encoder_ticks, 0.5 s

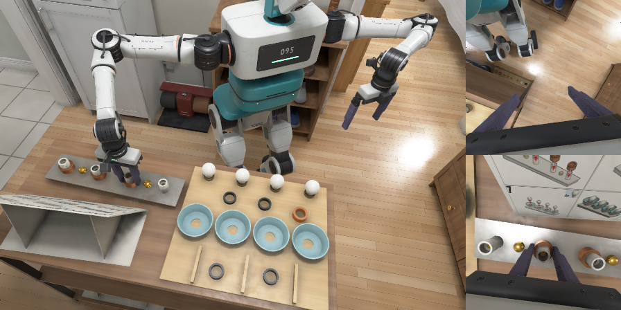R joints 80 114 -95 106 -90 75 25, 223 -597 49, -1 0 -100, -56 -83 1, 48. L joints 99 64 -89 129 -81 94 -115, 345 250 162, 0 0 -100, 0 100 0, 128. Torso joints 306. Base. Camera 865 -495 935, -55 25 -79, 37 93 3
2953,3347,962,3250,1022,2900,2336,48,3177,2782,1032,3515,1124,3122,739,128,306,0,0,2048

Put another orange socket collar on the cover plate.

2951,3345,957,3249,1021,2892,2336,62,3177,2782,1032,3516,1124,3122,738,128,306,0,0,2048
